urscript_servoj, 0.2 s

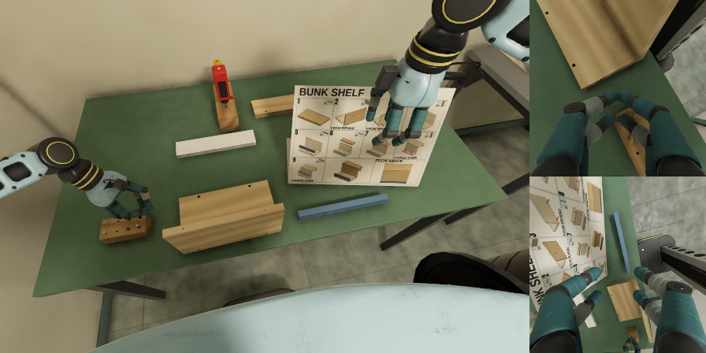R joints 91 79 -75 125 100 -103 -119, 373 -301 338, 0 0 -100, -97 24 0, 43, tips 19 -30 131, 19 29 132, -19 30 131, -19 -30 131. L joints 74 59 -101 88 113 -67 -10, 428 249 96, -22 -42 -88, -88 47 0, 0, tips 19 7 131, 19 -7 130, -19 -11 131, -19 10 131. Torso joints 767. Base. Head -12 59. Camera 119 -14 671, 50 -11 -86, -21 -98 0
servoj([1.5959, 1.3762, -1.3067, 2.1853, 1.7391, -1.7995, -2.0712]) # right
rq_move(157) # right
set_thumb([0.019, -0.030, 0.131]) # right
set_index([0.019, 0.029, 0.132]) # right
set_middle([-0.019, 0.030, 0.131]) # right
set_ring([-0.019, -0.030, 0.131]) # right
servoj([1.2878, 1.0332, -1.7620, 1.5293, 1.9691, -1.1653, -0.1770]) # left
rq_move(255) # left
set_thumb([0.019, 0.007, 0.131]) # left
set_index([0.019, -0.007, 0.130]) # left
set_middle([-0.019, -0.011, 0.131]) # left
set_ring([-0.019, 0.010, 0.131]) # left
set_torso([0.767])
set_base([0.000, 0.000, 0.0000])
set_head([-0.2144, 1.0285])

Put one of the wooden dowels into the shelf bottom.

servoj([1.5964, 1.3761, -1.3063, 2.1845, 1.7394, -1.8002, -2.0716]) # right
set_thumb([0.019, -0.029, 0.132]) # right
set_index([0.019, 0.030, 0.132]) # right
set_middle([-0.019, 0.029, 0.131]) # right
servoj([1.2930, 0.9146, -1.7575, 1.5671, 1.9259, -1.1138, -0.0187]) # left
set_thumb([0.019, 0.007, 0.130]) # left
set_index([0.019, -0.005, 0.130]) # left
set_middle([-0.019, -0.008, 0.129]) # left
set_ring([-0.019, 0.007, 0.130]) # left
set_base([0.000, 0.000, 0.0002])
